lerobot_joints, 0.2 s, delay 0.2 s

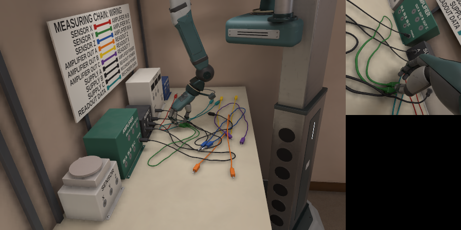R joints -48 78 122 -58 -19, 305 279 33, 18 -9 -98, 44 90 0, 22, tips 15 29 124, 24 65 125, 6 67 125. Torso joints 848. Base. Camera -381 1036 567, 62 -65 -44, -75 -66 -9
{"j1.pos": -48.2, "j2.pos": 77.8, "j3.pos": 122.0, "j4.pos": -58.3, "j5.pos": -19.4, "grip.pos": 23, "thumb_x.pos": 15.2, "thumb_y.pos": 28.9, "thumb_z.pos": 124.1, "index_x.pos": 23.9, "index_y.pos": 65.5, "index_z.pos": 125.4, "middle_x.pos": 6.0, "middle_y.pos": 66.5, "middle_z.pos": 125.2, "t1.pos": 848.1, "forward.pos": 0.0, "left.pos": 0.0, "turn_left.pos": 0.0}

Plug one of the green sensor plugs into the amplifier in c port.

{"j1.pos": -48.1, "j2.pos": 79.4, "j3.pos": 120.5, "j4.pos": -58.6, "j5.pos": -19.4, "grip.pos": 27, "thumb_x.pos": 15.1, "thumb_y.pos": 25.5, "thumb_z.pos": 124.5, "index_x.pos": 23.9, "index_y.pos": 68.1, "index_z.pos": 125.2, "middle_x.pos": 6.0, "middle_y.pos": 69.0, "middle_z.pos": 124.9, "t1.pos": 847.9, "forward.pos": 0.2, "left.pos": 0.0, "turn_left.pos": 0.0}
